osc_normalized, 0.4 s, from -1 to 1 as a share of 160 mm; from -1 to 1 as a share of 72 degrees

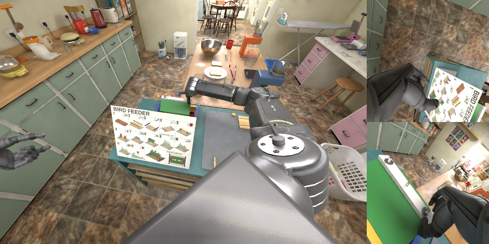R 586 -408 151, 0 0 -100, 86 -51 0, 18, tips 14 18 90, 14 61 91, 6 36 62, -8 35 53, -18 34 48. L 505 202 355, 22 -89 -40, 2 -41 91, 25, tips 13 -13 105, 13 -66 106, 6 -37 62, -8 -34 56, -18 -33 50. Base. Head -35 52. Camera 116 -43 685, 50 -35 -79, -57 -82 0

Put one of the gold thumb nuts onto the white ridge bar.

[-0.002, 0.006, 0.026, 0.000, 0.000, 0.000, 0.56, 0.000, 0.000, 0.000, 0.000, 0.000, 0.000, 0.000, 0.000, 0.000, 0.000, -0.007, 0.006, 0.006, -0.006, 0.008, 0.000, 0.000, 0.000, 0.000, 0.000, 0.000, 0.37, 0.000, 0.000, 0.000, 0.000, 0.000, 0.000, 0.000, 0.000, 0.000, 0.000, 0.000, 0.000, 0.000, 0.000, 0.000, 0.000, 0.000, 0.000, 0.000, 0.000]
